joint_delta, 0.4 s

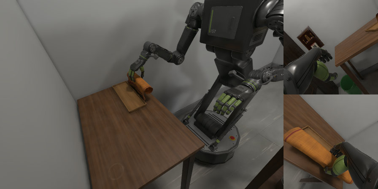R joints 18 12 -3 109 8 -83 2, 528 -247 93, 11 -6 -99, 99 4 11, 44, tips 16 15 125, 21 75 125, 4 74 126, -13 73 122, -28 71 109. L joints -40 18 3 139 -8 -29 25, 348 252 88, 57 0 -82, -82 -1 -57, 52, tips 15 -13 125, 21 -80 125, 4 -80 126, -13 -81 122, -28 -83 109. Torso joints 451. Base. Camera 809 502 549, -29 -75 -60, -88 46 -14

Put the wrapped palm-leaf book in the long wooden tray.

R530505485455499516505485t501518497i500491499m500495499r500498500l500500500 L500500500501500499500501t500501500i500500500m500500500r500500500l500500500 B500500500
